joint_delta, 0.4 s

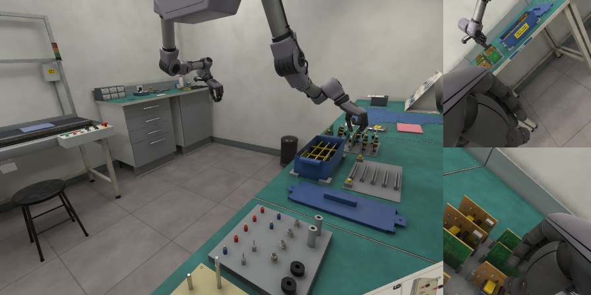R joints 16 9 48 -35 -63 99, 463 -477 100, 0 -6 -100, 10 -99 6, 13, tips 15 33 124, 22 61 125, 5 61 125, -11 40 66, -27 37 60. L joints 8 26 86 68 -96 -95, 408 324 196, 5 -9 -99, 10 99 -9, 8, tips 15 -35 124, 21 -58 125, 5 -58 125, -11 -40 66, -27 -38 59. Torso joints 707. Base. Camera -670 -659 427, 69 62 -36, 65 -76 -6

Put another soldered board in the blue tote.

R514497454486525521499t500500500i500500500m500500500r500500500l500500500 L500500500500500500501t500500500i500500500m500500500r500500500l499500500 B500500500
